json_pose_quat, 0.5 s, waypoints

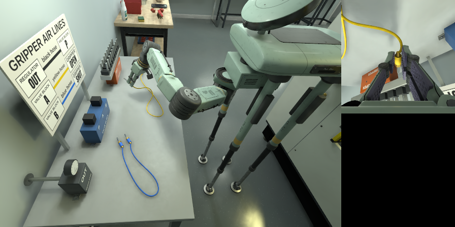R 719 -135 960, 47 -14 -87, 57 80 18, 14. Base. Camera 573 684 1536, -8 -70 -71, -100 5 6
{"arm": {"position": [0.719, -0.135, 0.960], "rotation": [0.255, 0.314, 0.914, 0.013], "gripper": 0.014}, "base": [0.000, 0.000, 0.000]}

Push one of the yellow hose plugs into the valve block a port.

{"arm": {"position": [0.731, 0.060, 0.937], "rotation": [0.152, 0.088, 0.984, 0.033], "gripper": 0.000}}
